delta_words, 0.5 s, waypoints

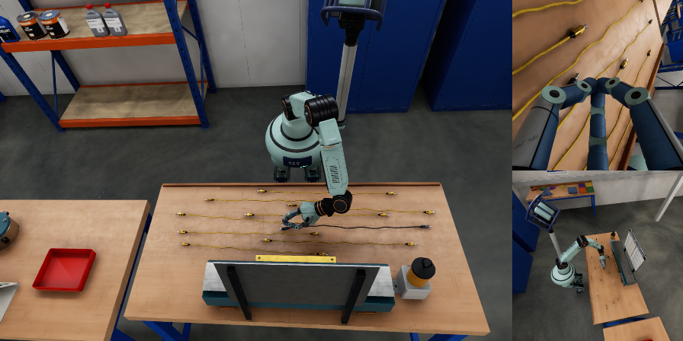R 6 1243 724, -84 54 3, -24 -42 88, 0, tips 0 -8 148, 6 2 148, -7 4 149. Base. Camera 1310, -8 78 62, 100 10 0

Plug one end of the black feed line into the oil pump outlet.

R left 2 down 8 near 2 ccw 2t500500495i498500494m503498493 B500500500
